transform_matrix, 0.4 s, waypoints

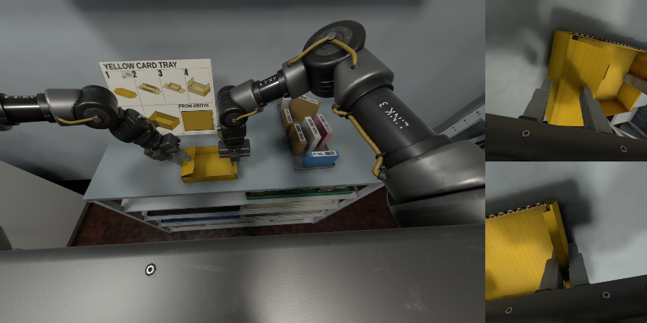R 467 8 17, 0 0 -100, 2 -100 0, 9. L 461 207 64, 2 -42 -91, 2 -91 42, 39. Base. Head -3 58. Camera 116 -3 584, 53 -3 -85, -5 -100 0
right matrix: 1.000 0.018 0.003 0.467 0.018 -1.000 0.002 0.008 0.003 -0.002 -1.000 0.017; gripper: 0.009
left matrix: 1.000 0.019 0.015 0.461 0.024 -0.905 -0.425 0.207 0.006 0.425 -0.905 0.064; gripper: 0.039
base: 0.000 0.000 0.000
head: -0.052 1.014

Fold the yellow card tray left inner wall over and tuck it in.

right matrix: 1.000 0.018 0.000 0.467 0.018 -1.000 0.004 0.009 0.000 -0.004 -1.000 0.009; gripper: 0.000
left matrix: 1.000 0.022 0.012 0.462 0.025 -0.907 -0.420 0.202 0.002 0.420 -0.907 0.055; gripper: 0.032
